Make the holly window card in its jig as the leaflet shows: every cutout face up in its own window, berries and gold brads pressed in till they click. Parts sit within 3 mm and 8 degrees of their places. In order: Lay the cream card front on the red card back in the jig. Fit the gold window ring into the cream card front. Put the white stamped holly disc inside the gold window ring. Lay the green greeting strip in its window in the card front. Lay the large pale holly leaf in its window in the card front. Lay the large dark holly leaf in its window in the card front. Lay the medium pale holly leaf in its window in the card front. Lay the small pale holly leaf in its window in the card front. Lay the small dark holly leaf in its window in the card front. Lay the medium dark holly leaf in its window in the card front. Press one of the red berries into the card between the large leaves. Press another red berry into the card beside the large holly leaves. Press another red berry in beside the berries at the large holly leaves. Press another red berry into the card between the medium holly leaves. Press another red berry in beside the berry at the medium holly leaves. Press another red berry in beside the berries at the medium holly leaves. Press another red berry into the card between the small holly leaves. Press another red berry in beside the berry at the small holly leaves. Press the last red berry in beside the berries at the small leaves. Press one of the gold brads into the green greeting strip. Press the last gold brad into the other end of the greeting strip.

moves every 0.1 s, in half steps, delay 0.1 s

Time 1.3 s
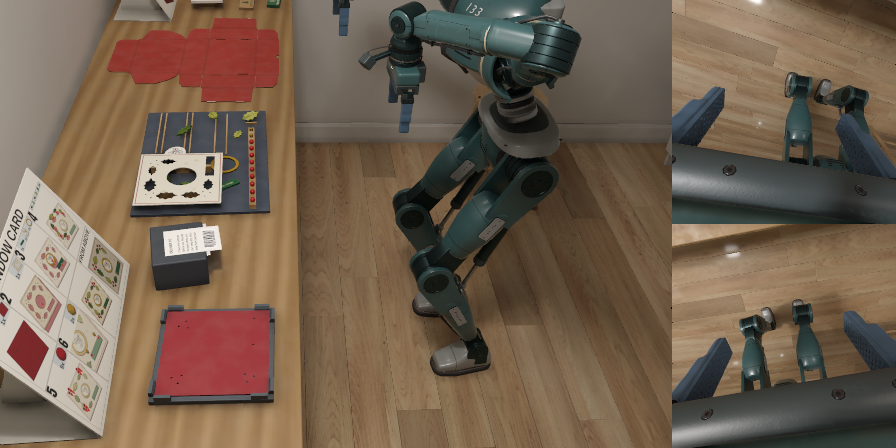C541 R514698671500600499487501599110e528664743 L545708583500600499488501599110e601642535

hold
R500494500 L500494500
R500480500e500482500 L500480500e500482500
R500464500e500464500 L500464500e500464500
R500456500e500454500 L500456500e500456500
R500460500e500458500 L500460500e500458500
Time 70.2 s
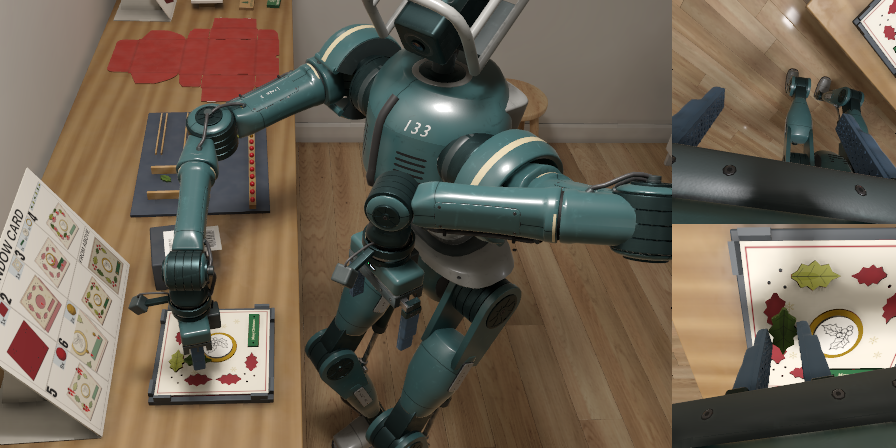C541 R454759452501600499470501596026e456686525 L526697427500600499447501585110e598631408

R497538498
R497526501
R497514501500500500500
R500508500
hold
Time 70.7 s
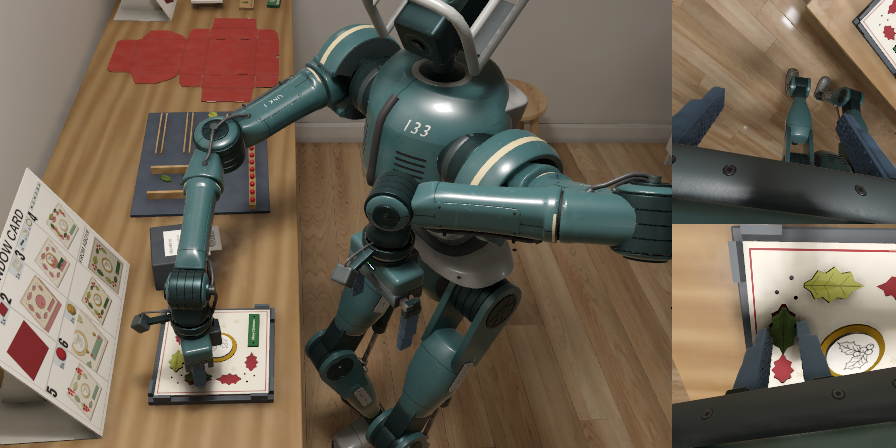C541 R453765451501600499470501595026e457689524 L526697427500600499447501585110e598631408

R500500500
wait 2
R497502501
R497504501500498500500
R500506500
R500506500
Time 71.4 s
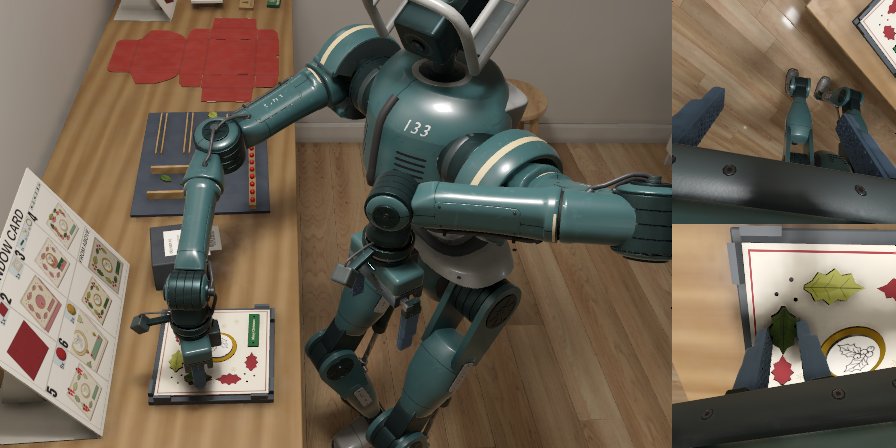C541 R453766451501600499470501595026e458690524 L526697427500600499447501585110e598631408

R500506500
R500504500
hold
hold
R500502500
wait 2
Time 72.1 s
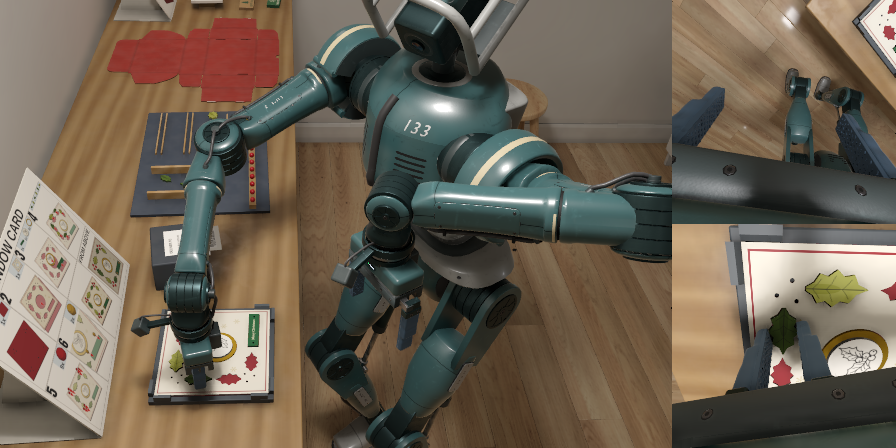C541 R453767451501600499469501595026e458690524 L526697427500600499447501585110e598631408

R498502499
hold
hold
hold
R500502500500500500515
R500502500500500500507
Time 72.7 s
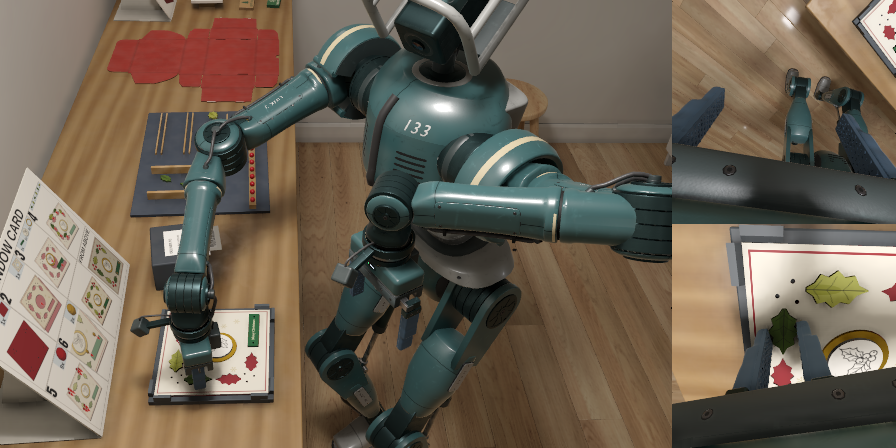C541 R453767451501600499469501595027e458691524 L526697427500600499447501585110e598631408

hold
hold
R500496500
R502488501
R500466510500506500500
R497438525500516500500
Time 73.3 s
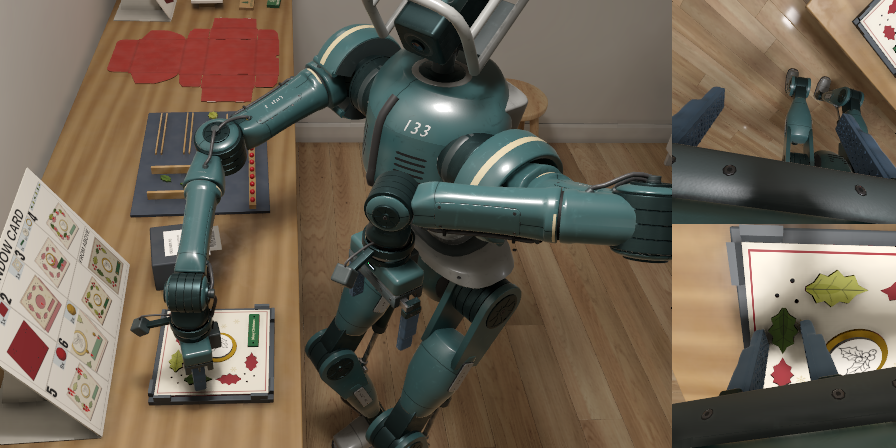C541 R453766451501600499469501595033e458690524 L526697427500600499447501585110e598631408

R493422553501532498500
R492426586502550497500
R488446616503566495500
R487472639505578493500e454474631
R487492649505586493500
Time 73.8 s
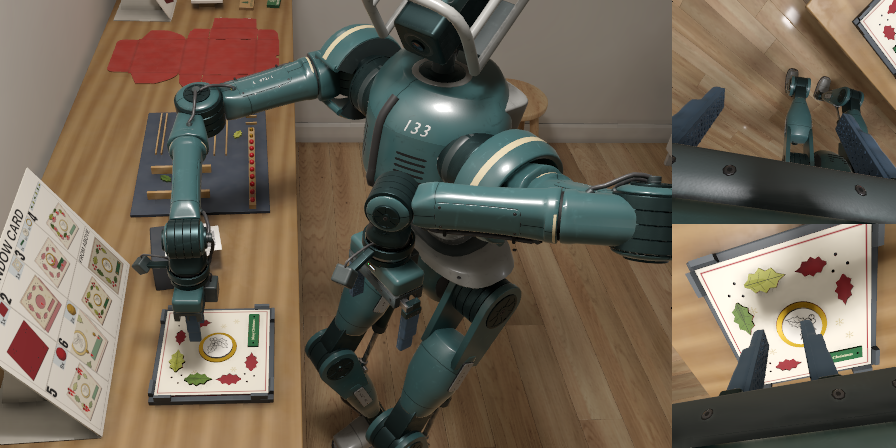C541 R451749469502600499505501600033e446680543 L526697427500600499447501585110e598631408

R487500653506590495500
R486500655506590495500
R484502657509590494500
R486504655509590494500
R487504656511590495500
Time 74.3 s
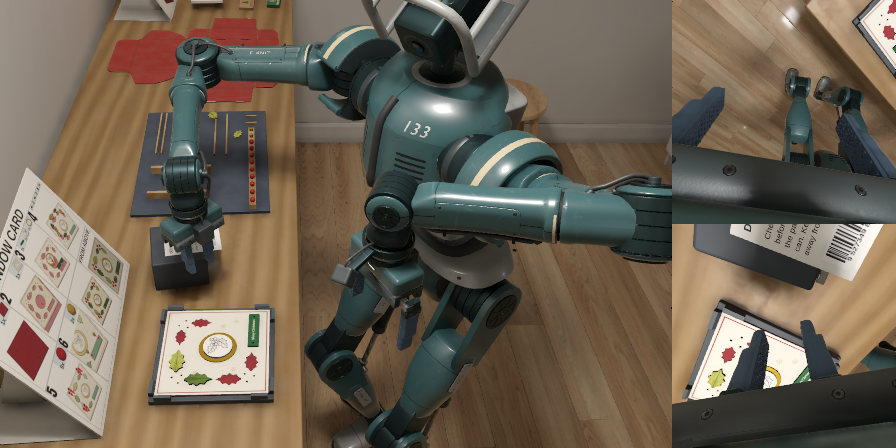C541 R447748508506600500575495566033e443677582 L526697427500600499447501585110e598631408

R487502656511590495500
R486502655511590495500
R485502652512588496500
R485502652512588496500
R485502652512588496500
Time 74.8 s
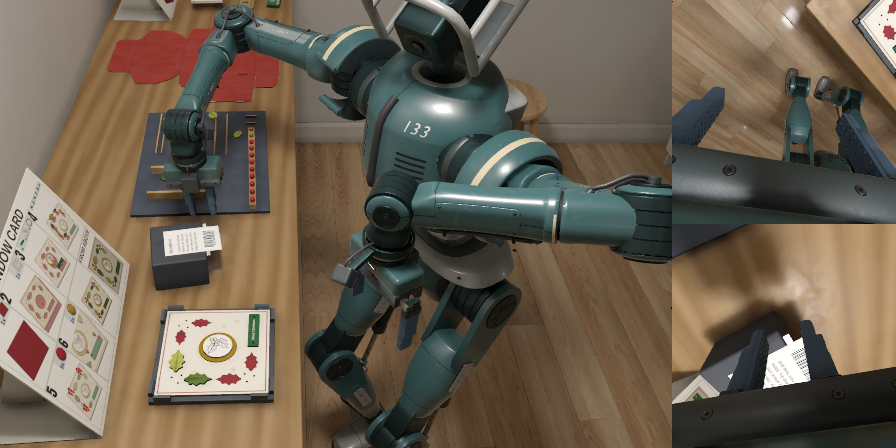C541 R443748550511599502599489489033e460676618 L526697427500600499447501585110e598631408

R486502655515588496500
R486502651517586497500
R485502652517588497500e579492547 Le500500500
R484500654516588499500e572496537
R483500651517586500500e557496527
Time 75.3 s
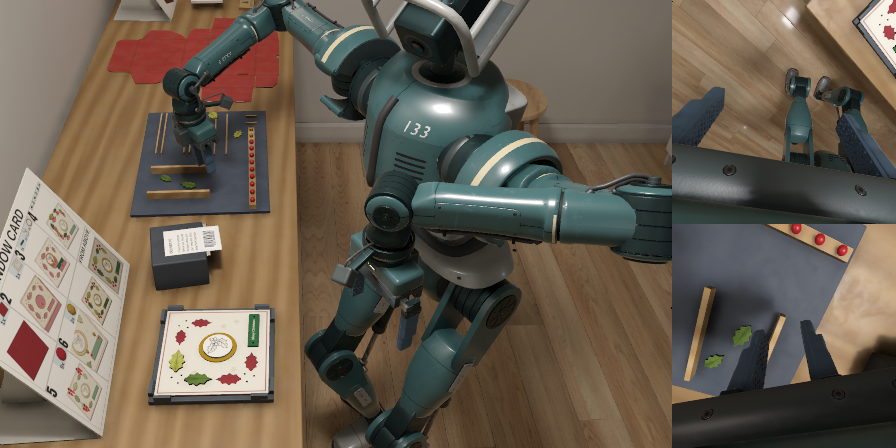C541 R438748591516599504559493419033e483672637 L526697427500600499447501585110e598631408

R485502652518586498500e542496517
R483502651518586498500e526498511
R483502651520586499500e511500505
R483504651523584499500e496500499
R484514647523582499500
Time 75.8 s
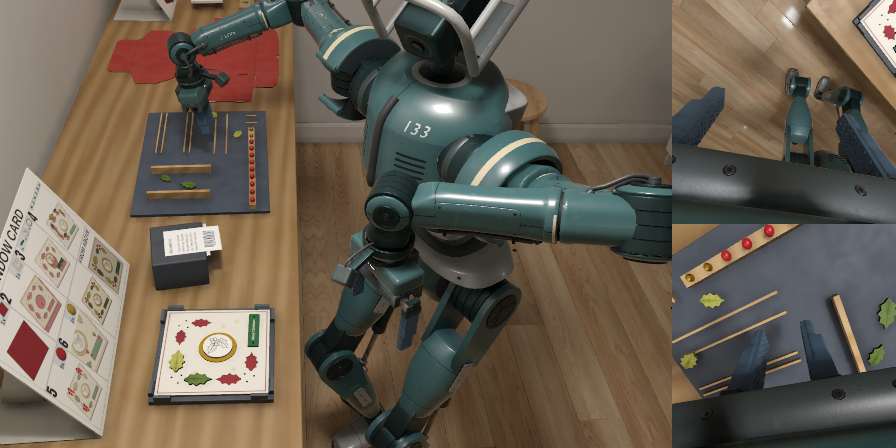C541 R434748632521598504481508402033e494671642 L526697427500600499447501585110e598631408

R484528637522576500500
R484540618519566501500
R486546597516554501500
R486544573513540502500
R489534544509522501500
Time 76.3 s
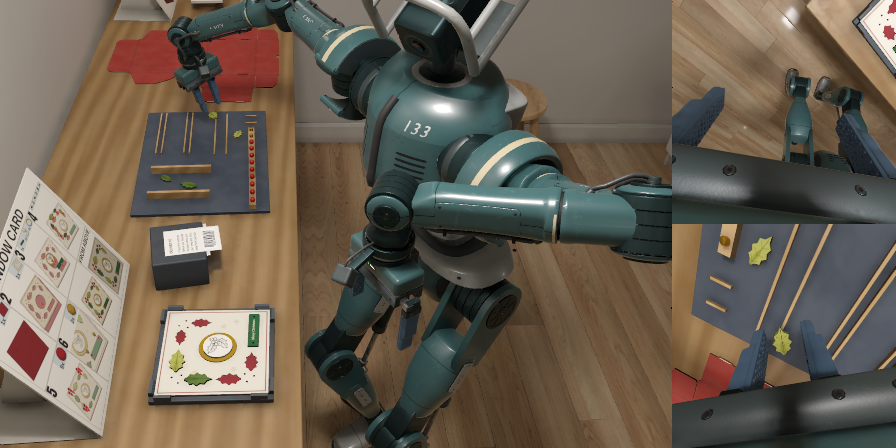C541 R431756665525597505425522437033e482673636 L526697427500600499447501585110e598631408

R492524519504508501500
R495516507
R497508501
hold
R498502499502500501500
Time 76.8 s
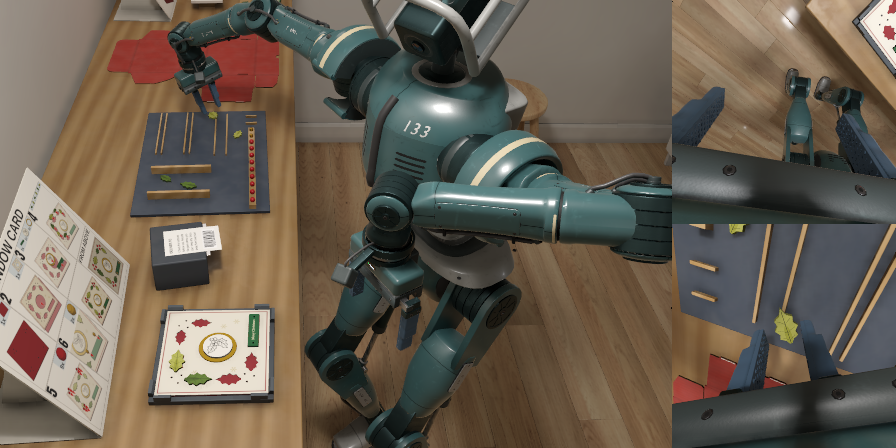C541 R430762672525597506419524446033e473677631 L526697427500600499447501585110e598631408

hold
R500500500
hold
hold
L500502500
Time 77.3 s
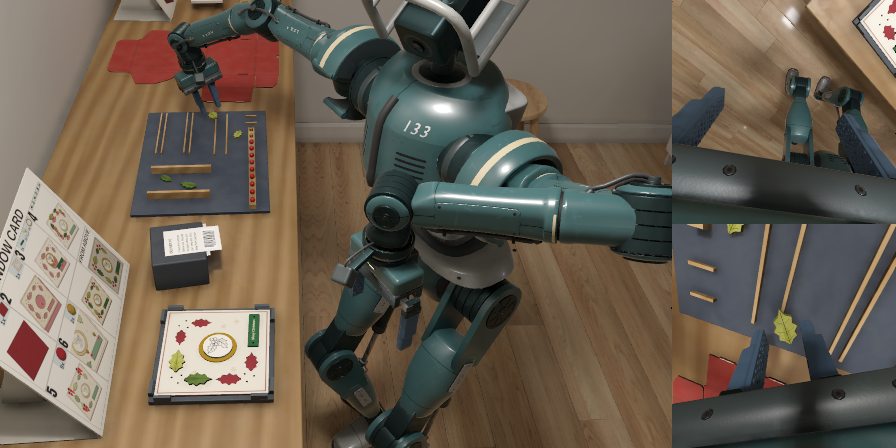C541 R430762671524597507419524446033e473676631 L526697427500600499447501585110e598631408

R500498500e505506503 L500508500e501506503
Re512512508 L500516500e501516503
Re516518511 L500524500e500526500
R501500498e518522512 L500530500e500532500
Re520526514 L500536500e500536500
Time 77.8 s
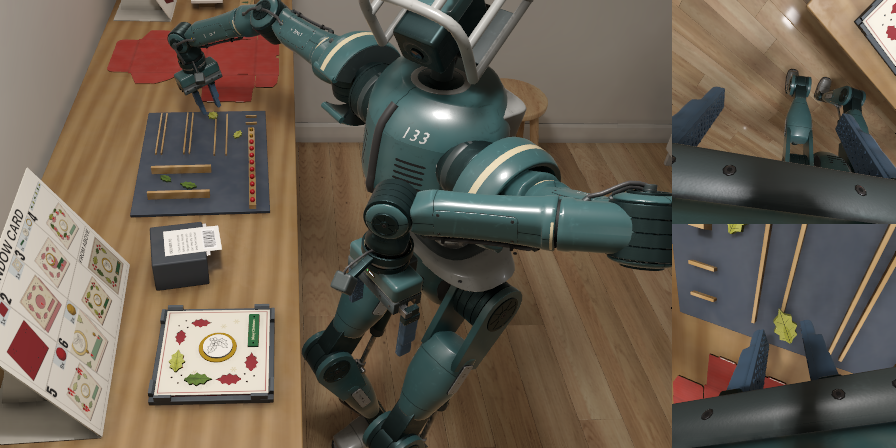C541 R430762671524597507419524446033e476678633 L526701427500600499447501585110e598634408

R502500501e516530511 L500534500e502536501
R500500500498500499500e513528509 L500530500e500532500
R500502500e508522506 L500524500e500524500
Re505512503 L500516500e500514500
hold
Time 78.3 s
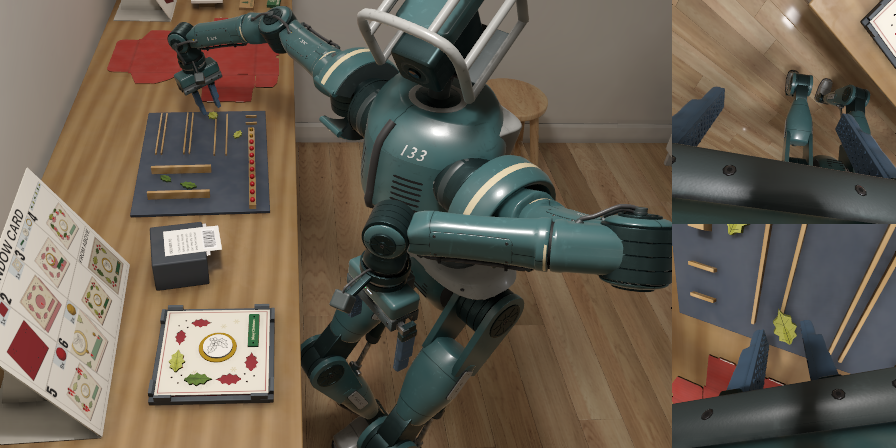C541 R430762671525597506419524446033e480685635 L526709427500600499447501585110e598643408

hold
R500502500491480489500
R496502502482460480500
R493502503481460482500
R496502502485470487500
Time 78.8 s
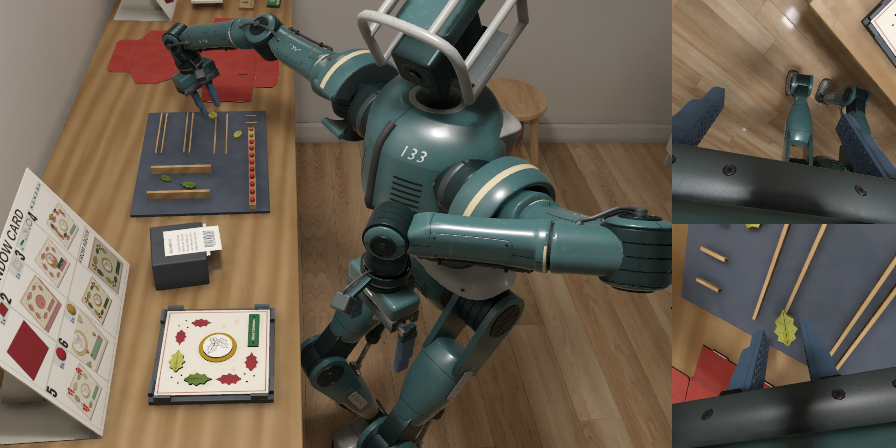C541 R429763672534594503435526429033e469690628 L526710427500600499447501585110e598643408

R502508501493482493500
R503514499
R506516502
R506516502
R504512501
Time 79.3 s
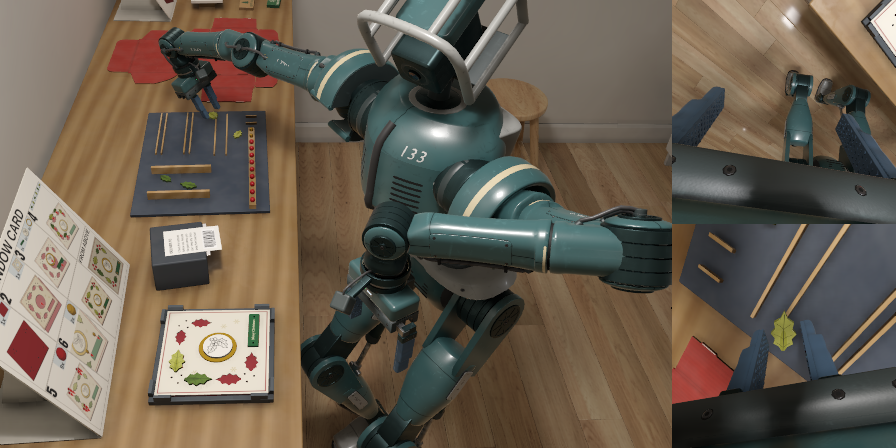C541 R431766672537593502441525423033e465695623 L526710427500600499447501585110e598643408

R503508499
R502504501
hold
hold
hold
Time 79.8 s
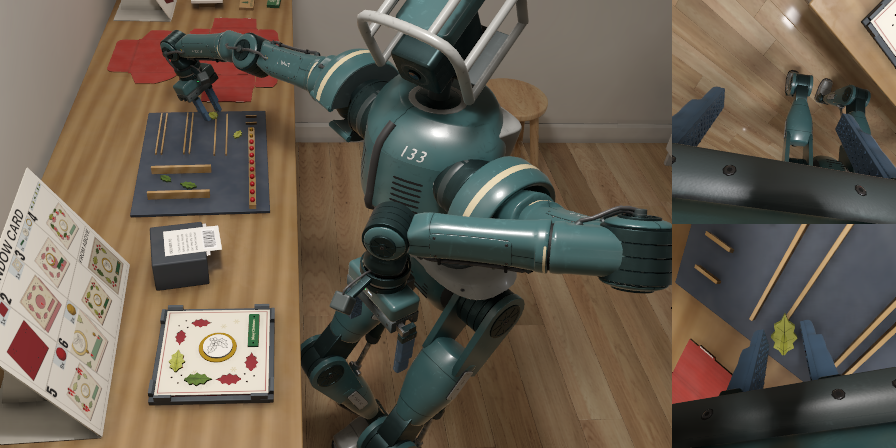C541 R431767672537593502441525423033e466696624 L526710427500600499447501585110e598643408

R500500500498500499467
hold
R500502500500500500500
hold
hold
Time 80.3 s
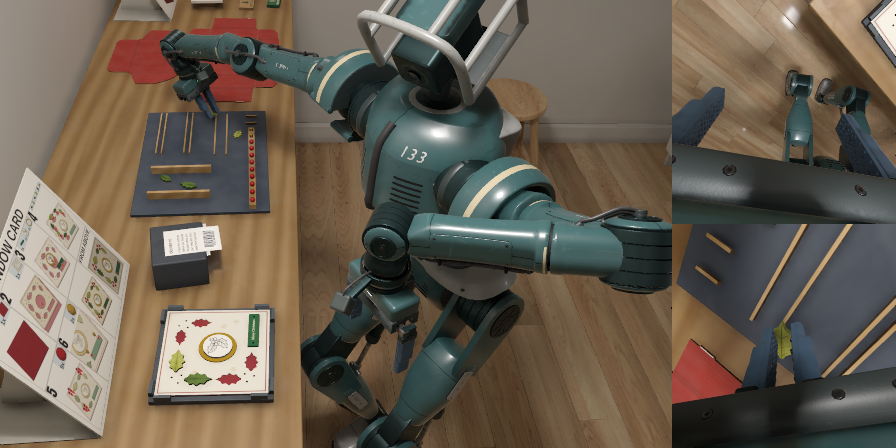C541 R431767672537593502441525423009e465697622 L526710427500600499447501585110e598643408

hold
R498498499
R496490499
R495476497e509472516
R498464489498496499500
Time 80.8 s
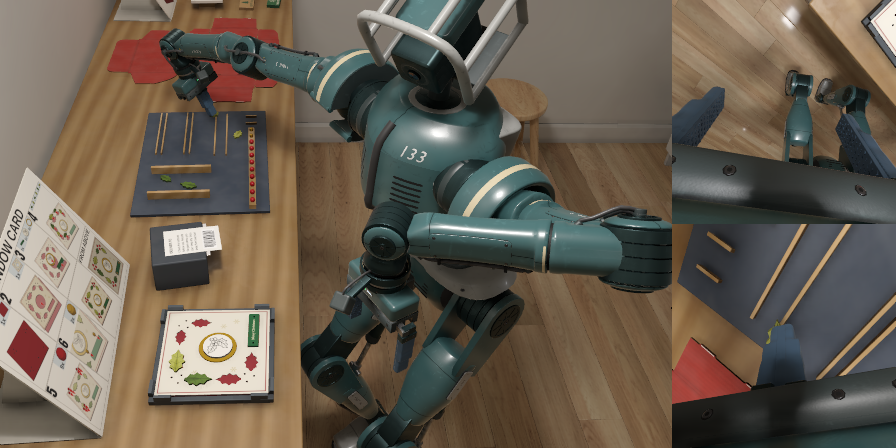C541 R431766672538593502441525423000e465697623 L526710427500600499447501585110e598643408

R499456484497492501500
R499456484494492501500
R502458472493486500500
R508462450490476500500
R511460437488468504500
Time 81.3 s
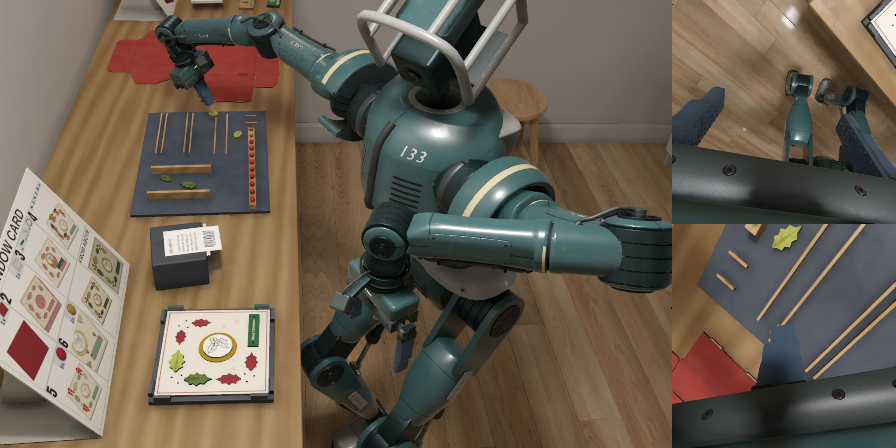C541 R430754666537593502450522416000e474687631 L526710427500600499447501585110e598643408

R516468421485460504500
R518484393479446502500
R522494369475436505500
R525500354472428505500
R526502346472422505500
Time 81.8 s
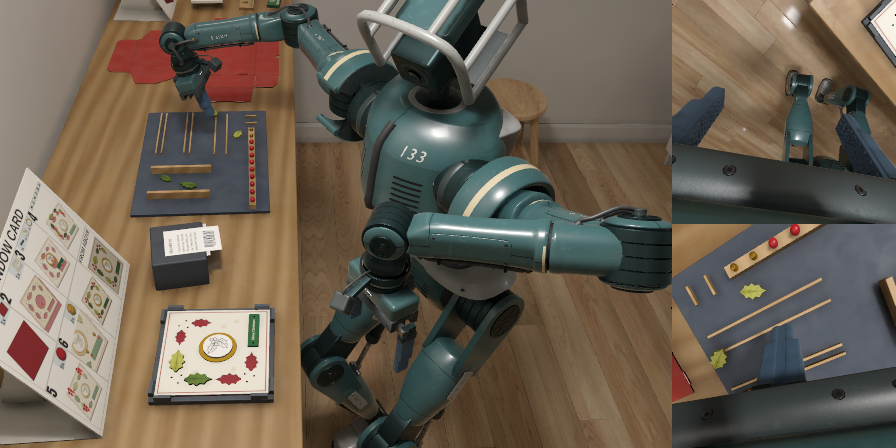C541 R434748640531595502493505400000e491685641 L526710427500600499447501585110e598643408

R527502341473418503500
R526502343473420503500
R526502343473420503500e468504490
R527502344475420505500e455506481
R527502344477418506500e439504472
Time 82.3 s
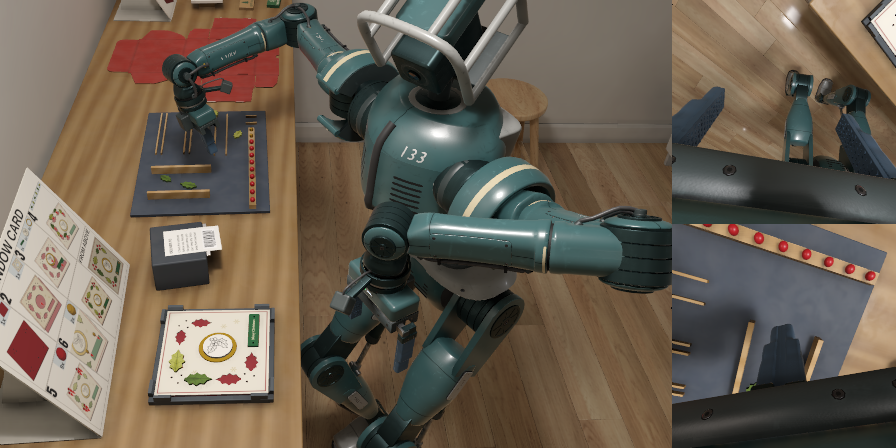C541 R441748598525597502562486423000e490684640 L526710427500600499447501585110e598643408

R526502343478418504500
R527502344481418504500
R527502344482418505500
R527504344482418505500e398500413
R526504343482416505500e397496395
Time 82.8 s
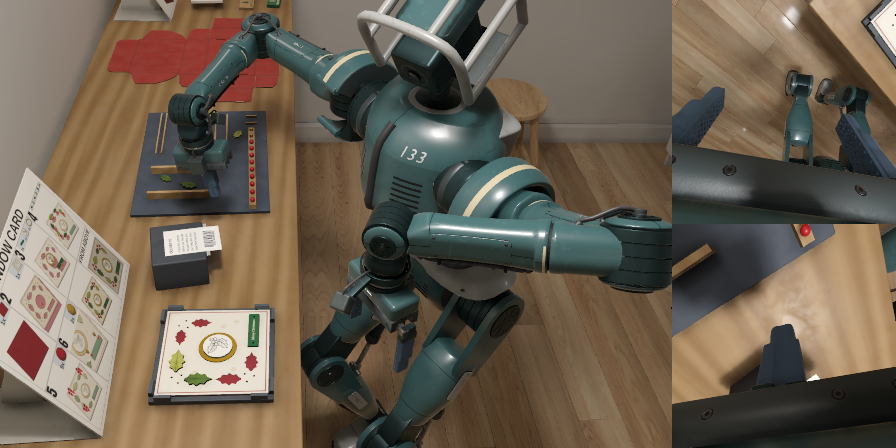C541 R448748557518598502598482490000e469686628 L526710427500600499447501585110e598643408

R524502344484416506500
R527502344485416507500
R526502346488418506500
R526502343490416508500
R526502343491416506500e464500337
